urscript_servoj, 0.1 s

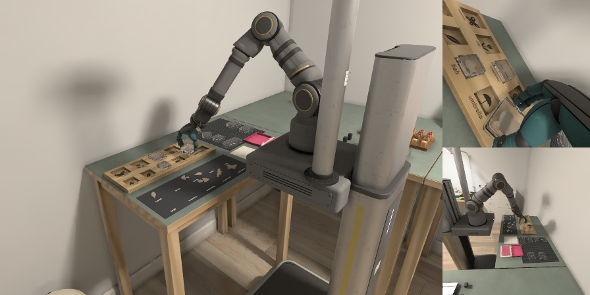R joints 10 40 33 118 59 -26 -71, 496 143 65, 4 -9 -99, 97 23 2, 52, tips 13 7 105, 18 71 105, 4 72 105. Torso joints 594. Base. Camera -347 839 584, 62 -65 -44, -73 -68 -2
servoj([0.1664, 0.6991, 0.5709, 2.0543, 1.0319, -0.4567, -1.2330])
rq_move(92)
set_thumb([0.013, 0.007, 0.105])
set_index([0.018, 0.071, 0.105])
set_middle([0.004, 0.072, 0.105])
set_torso([0.594])
set_base([0.000, 0.000, 0.0000])

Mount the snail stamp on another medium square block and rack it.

servoj([0.0240, 0.8720, 0.4680, 1.6700, 1.4357, -0.5042, -1.5325])
rq_move(138)
set_thumb([0.014, 0.019, 0.104])
set_index([0.018, 0.064, 0.105])
set_middle([0.004, 0.068, 0.105])
set_base([0.000, 0.000, 0.0001])
